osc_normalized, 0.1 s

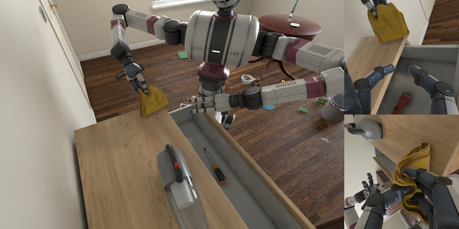R 374 -281 292, 43 70 -57, -30 -49 -82, 0, tips 0 7 140, 23 13 144, 0 25 147, -23 12 144. L 362 -18 260, 0 -88 -47, -74 31 -59, 25, tips 0 22 145, 23 -101 131, 0 -20 147, -23 -101 131. Camera 962 45 826, -65 -21 -73, -31 95 0

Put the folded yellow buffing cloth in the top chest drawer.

[0.020, 0.062, 0.074, -0.144, 0.058, 0.104, 1.00, 0.000, 0.000, 0.000, 0.000, 0.000, 0.000, 0.000, 0.000, 0.000, 0.000, 0.000, 0.000, 0.051, 0.126, -0.011, 0.002, 0.079, 0.071, 0.61, 0.000, 0.000, 0.000, 0.000, 0.000, 0.000, 0.000, 0.000, 0.000, 0.000, 0.000, 0.000]
